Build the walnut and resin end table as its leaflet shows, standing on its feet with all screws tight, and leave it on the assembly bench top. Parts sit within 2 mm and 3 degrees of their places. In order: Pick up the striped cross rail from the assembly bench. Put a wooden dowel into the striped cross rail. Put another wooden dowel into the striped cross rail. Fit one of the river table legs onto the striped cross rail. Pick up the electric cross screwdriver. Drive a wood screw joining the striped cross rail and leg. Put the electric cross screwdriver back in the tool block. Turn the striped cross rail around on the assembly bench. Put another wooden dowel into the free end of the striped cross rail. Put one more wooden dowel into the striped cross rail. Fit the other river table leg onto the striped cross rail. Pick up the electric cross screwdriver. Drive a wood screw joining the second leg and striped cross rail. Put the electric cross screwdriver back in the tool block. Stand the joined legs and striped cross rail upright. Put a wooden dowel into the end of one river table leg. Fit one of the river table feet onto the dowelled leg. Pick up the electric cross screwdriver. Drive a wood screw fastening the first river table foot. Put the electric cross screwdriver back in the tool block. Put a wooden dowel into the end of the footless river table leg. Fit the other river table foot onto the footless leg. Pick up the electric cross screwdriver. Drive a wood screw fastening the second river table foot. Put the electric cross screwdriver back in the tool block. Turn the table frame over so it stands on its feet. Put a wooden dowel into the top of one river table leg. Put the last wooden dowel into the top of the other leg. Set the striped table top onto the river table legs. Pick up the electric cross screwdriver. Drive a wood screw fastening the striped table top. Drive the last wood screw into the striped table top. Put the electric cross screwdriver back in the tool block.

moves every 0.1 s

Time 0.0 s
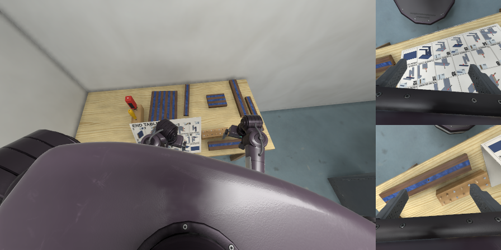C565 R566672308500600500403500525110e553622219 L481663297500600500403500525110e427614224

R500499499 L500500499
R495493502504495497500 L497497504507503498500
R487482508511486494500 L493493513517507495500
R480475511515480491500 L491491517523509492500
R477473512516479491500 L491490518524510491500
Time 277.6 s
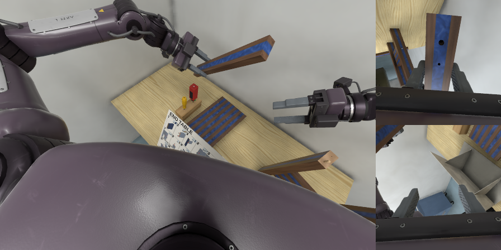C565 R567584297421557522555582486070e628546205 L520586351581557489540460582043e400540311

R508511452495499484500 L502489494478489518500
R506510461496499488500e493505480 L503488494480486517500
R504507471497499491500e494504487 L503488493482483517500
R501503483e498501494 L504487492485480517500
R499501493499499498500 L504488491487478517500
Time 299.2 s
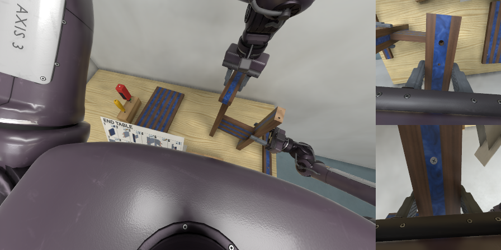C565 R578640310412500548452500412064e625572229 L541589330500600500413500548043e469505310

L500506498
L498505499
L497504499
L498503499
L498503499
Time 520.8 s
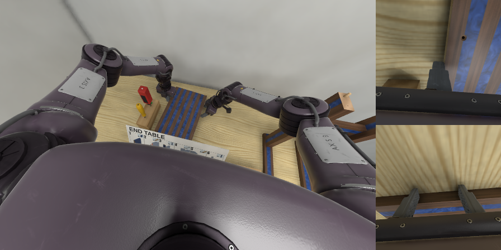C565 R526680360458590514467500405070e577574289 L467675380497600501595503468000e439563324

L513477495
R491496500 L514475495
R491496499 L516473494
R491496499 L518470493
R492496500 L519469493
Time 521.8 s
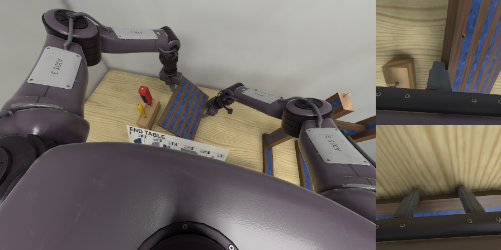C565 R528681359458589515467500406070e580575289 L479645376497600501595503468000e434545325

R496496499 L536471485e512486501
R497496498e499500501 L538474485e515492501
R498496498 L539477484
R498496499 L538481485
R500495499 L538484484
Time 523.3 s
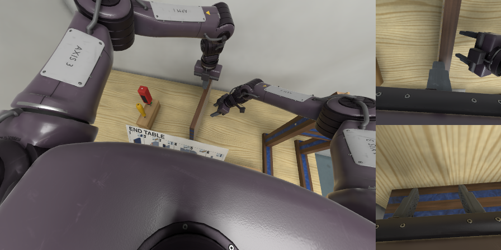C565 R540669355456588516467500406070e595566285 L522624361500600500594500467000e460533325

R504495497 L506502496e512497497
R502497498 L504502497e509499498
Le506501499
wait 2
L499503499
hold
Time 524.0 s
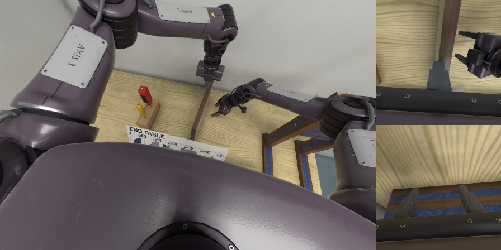C565 R541668354456588516467500406070e597565284 L524624360500600500594500467000e463532324

R499499500
hold
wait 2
L499498499
L498493497500500500540
L497490486500500500540
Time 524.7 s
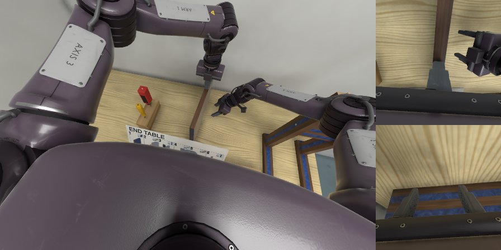C565 R541668354456588515467500406070e596565283 L524622359500600500594500467000e462531323

L495490473500500500540
L494494467500500500540e485491500
L494498469500500500536e490488498
L496500481500500500500e496492498
hold
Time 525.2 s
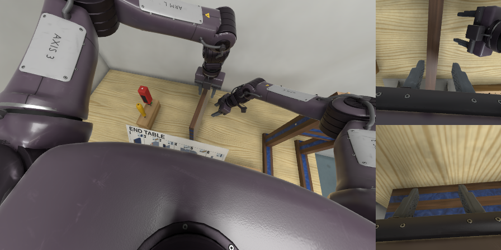C565 R541667354456588516467500406070e597565284 L522620346500600500594500467048e455525323

L500500499
hold
hold
hold
hold
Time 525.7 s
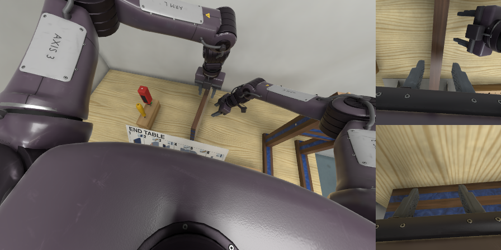C565 R541667354456588516467500406070e597565284 L522620346500600500594500467048e455525323

hold
L498500499
L497500499
hold
hold
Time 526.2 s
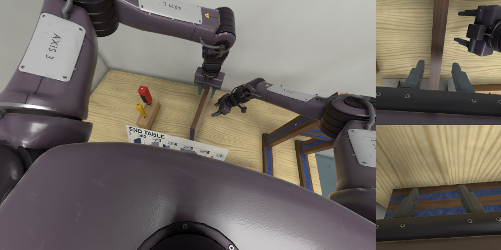C565 R541668354456588516467500406070e597565283 L521620346500600500594500467048e455525323

hold
L497507500
L495516502
L496523501
L499526500
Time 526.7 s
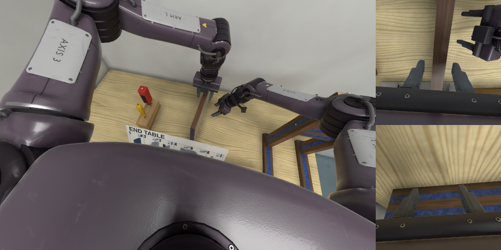C565 R541668354456588516467500406070e597565283 L520628347500600500594500467048e455529324

L500528499
L500527499
L500524498
L499520499
L498516499
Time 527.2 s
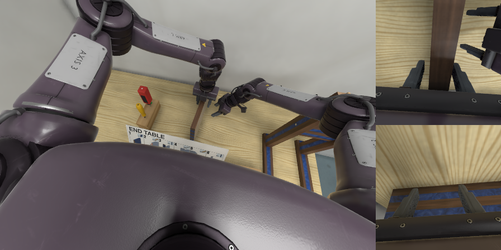C565 R541668354456588516467500406070e597565283 L520642347500600500594500467048e457537325

L499511499
L499506499
L499501499
hold
L499499499500501500460
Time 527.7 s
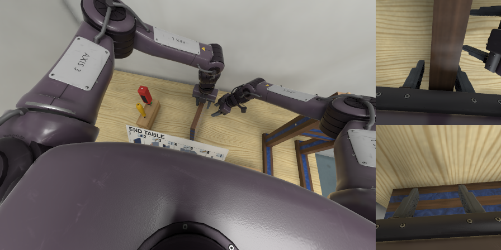C565 R541668354456588516467500406070e597565283 L520644347500600500594500467048e458539326

L499499499500501500460
L500499499500500500460
hold
hold
L499499499500500500461
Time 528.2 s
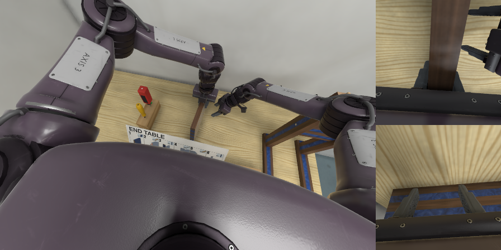C565 R541668354456588516467500406070e597565283 L520644347500600500594500467022e458539325

hold
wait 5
R500498499 L499498499
R500494499e496494503 L499494499e503494500
R499488499e495488503 L499487499e503488500
R498482498e495484503 L500479499e503482500
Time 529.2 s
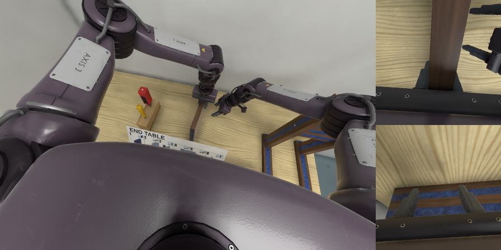C565 R541668354456588516467500406070e596565283 L520645346499600500594500466022e458539325

R499478497e496481502 L500473498e502478500
R500473498e497477502 L499465498e500473499
R500471498e498476502 L499463499e500472499
R499475498e497479502 L500470499e501476499
R499479499e496482502 L500476499e502480500
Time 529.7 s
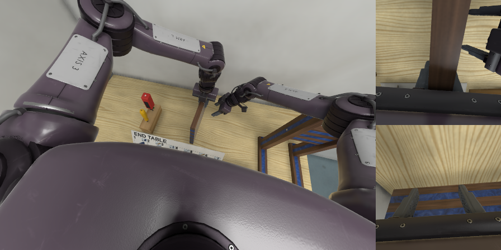C565 R541666354456588516467500406070e597564283 L520642347500600500594500467022e457537325

R499479499e496482502 L499476499e502480500
R500479499e496482502 L499476499e502480500
R500479498e496482502 L499476498e502480500
R499479497e495481503 L499476498e502479500
R499477498e495480503 L499473498e502478500
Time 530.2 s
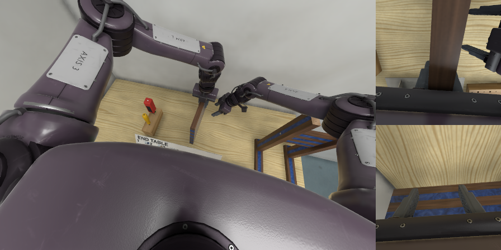C565 R541666354456588516467500406070e597564283 L520643346500600500594500466022e457538325

R499476499e496479503 L499473498e502478500
R499478498e496481503 L499475499e503479499
R499481498e495483503 L499477499e503481500
R500479498e495482502 L500475499e502480500
R499477498e496480502 L500474498e502478500
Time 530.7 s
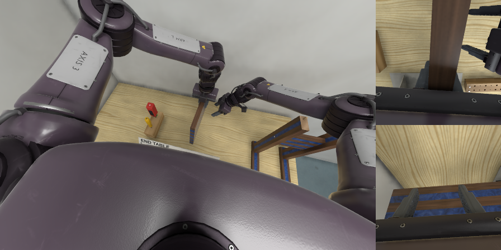C565 R541666354456588515467500406070e597564283 L520643346500600500594500466022e457538325

R499479498e495481503 L499476498e503479500
R499484498e493484504 L499481498e504482500
R499490498e493490503 L499487499e504489500
L499492499
hold
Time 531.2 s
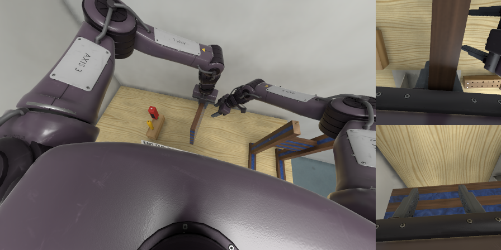C565 R541669354456588515467500406070e596565283 L520645347500600500594500467022e458539325

R500498499
hold
hold
R503479496501492498460 L499479498
R506459495503484496460 L501464496500500499500
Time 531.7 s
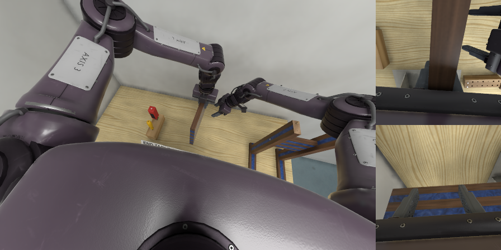C565 R541665353456589514472501404070e597562283 L520642346499600499594501466022e457537324

R508445495504479495460 L509461490501498492500
R510440493504476494460 L516467482501496485500
R512438494504475494460e498453503 L522474477500494479500
R514439494504474494462 L527479474500493476500
R516440495505472494500 L528481473500494475500e467513499
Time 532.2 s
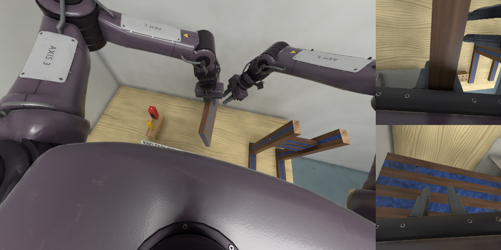C565 R548633351462592503516510402024e600538282 L531627337529595504593472475022e440536325

R519440495505469493500 L529479473500494474500e471517498
R523440495505468492500 L530479472498495474500e472521497
R524440496506468492500 L530479470497496473500e477526497
R524442497506467492500e479469499 L528480471497496473500e480529496
R523442499506466492500e475471500 L528478472497495473500e485530495
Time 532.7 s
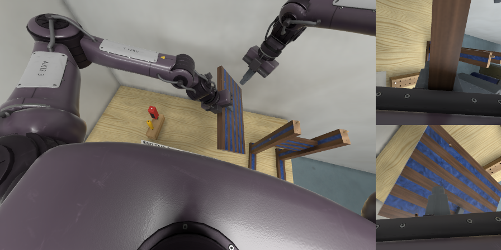C565 R561601350476597495570514430000e594515279 L547618323571570508571431485022e426548323

R521450499505464492500 L528479472496496473500e489532495
R520458500506463491500e469473499 L529478471496497472500
R517470501506463491500e476483500 L527477470496498472500
R514484502506465492500e484491501 L526477470496499472500
R510502502505472493500e494500503 L525478472496499474500
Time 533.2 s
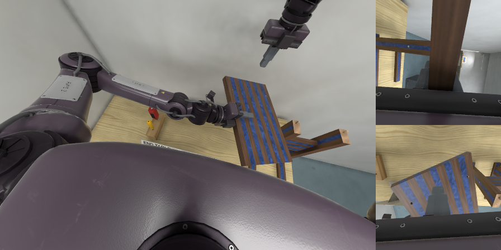C565 R571582352495600497600505492000e583501276 L563608309595529511530405495022e425568320

R507517501504479495500e503509506 L522481475496499477500
R504524500502489498500e508516509 L517483479497500480500
R502524499e507516509 L512487485498500485500
R499514498e503511507 L506490490499500491500
R497504498
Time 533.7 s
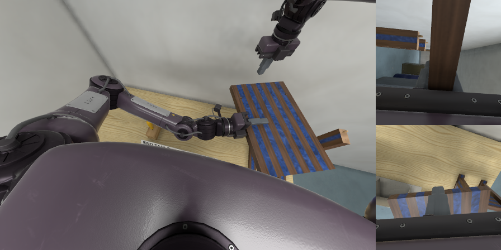C565 R573593353500600500599500511000e586506278 L570603301599503512503400501022e432582316

hold
R497498497
B500499499
B500494491
B499485475
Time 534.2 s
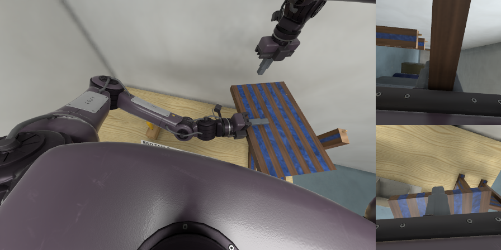C565 R574593352500600500599500511000e588507277 L571602300599502512502400501022e434582316

B498475459
B496467446
L508496494 B495461437
R504499495 B495460435
L499495497501500496500 B496462438
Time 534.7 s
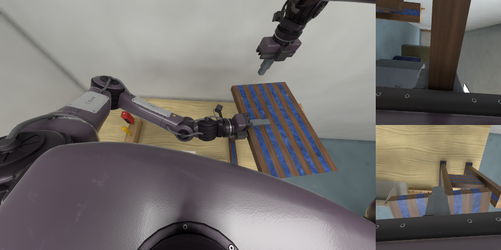C565 R574593352499600500599501511000e586506277 L571602299599503511503400501022e432582316

B497467446
R491498499500499499500 B498476459
B498486475
hold
hold
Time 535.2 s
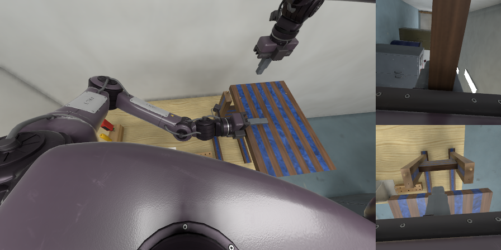C565 R572593353500600500599500512000e584507279 L569602301599502511502400500022e429582317

hold
L501497499501500497500
hold
L504496496500501497500
hold
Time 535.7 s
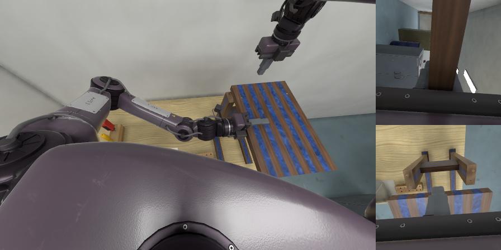C565 R573593352500600500599500512000e587507278 L571602300599501511501400500022e432582316

hold
L496496500501499496500
hold
R498501498 L498500499500500498500
R500508498 L500505498
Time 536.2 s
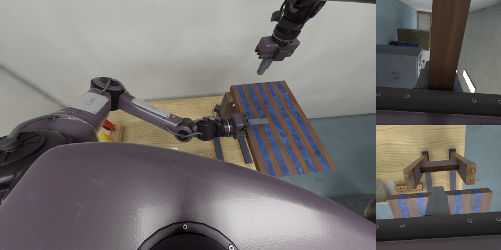C565 R573593352500600500599500512000e587507278 L571603300599500511500400500022e433583316

R500515499e503514508 L500511499
R499518499e504517509 L500513499
R499516499e503514507 L499511500
R498513499 L498508499
R497509498 L498506499500500497500
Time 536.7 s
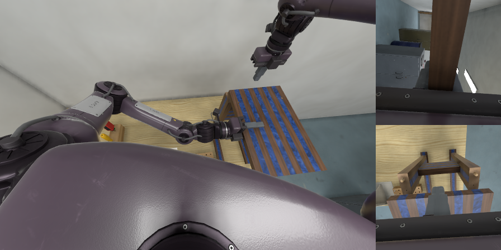C565 R573602353500600500599500512000e589513280 L570611301599501511501400500022e433586314

hold
hold
hold
R499499498
hold
L498496499
